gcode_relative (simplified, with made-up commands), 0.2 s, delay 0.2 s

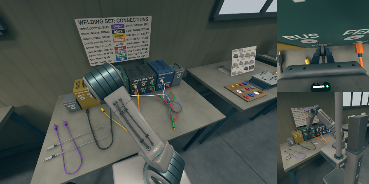R 628 197 55, 49 3 -87, 6 -100 0, 21. Base. Camera 4 127 681, 71 -21 -67, -29 -96 0

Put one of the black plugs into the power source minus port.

G91 G1 X0.0 Y0.0 Z0.0 A0.0 B0.0 C0.0 S34.5
